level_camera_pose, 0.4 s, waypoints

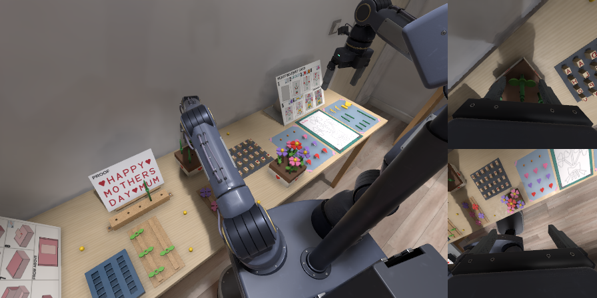R 419 402 710, 0 100 0, 95 0 30, 110. L -114 809 816, 0 100 0, 99 0 -11, 70. Base. Camera 924, 3 73 69, 100 -4 0
R605601428500600500595500530110 L472702454500600500599500489070 B500500500

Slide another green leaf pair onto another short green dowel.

L471685453500600500600500491070
